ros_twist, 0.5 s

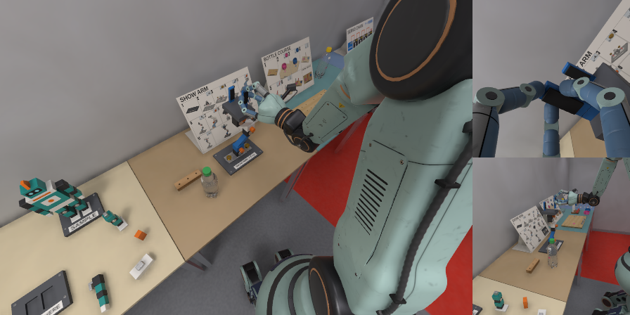R 529 -3 403, 92 40 -4, -4 0 -100, 20, tips 0 -17 145, 17 10 146, -15 9 146. Base. Camera 42 188 780, 55 -18 -82, -30 -95 0

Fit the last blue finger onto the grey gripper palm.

twist: {linear: {x: 0.004, y: -0.020, z: -0.020}, angular: {x: 0.02, y: -0.03, z: -0.07}}
gripper: {position: 0.005}
thumb: {thumb_x: 0.000, thumb_y: 0.000, thumb_z: 0.000}
index: {index_x: 0.000, index_y: 0.000, index_z: 0.000}
middle: {middle_x: 0.000, middle_y: 0.000, middle_z: 0.000}
cmd_vel: {linear: {x: 0.000, y: 0.000}, angular: {z: 0.000}}
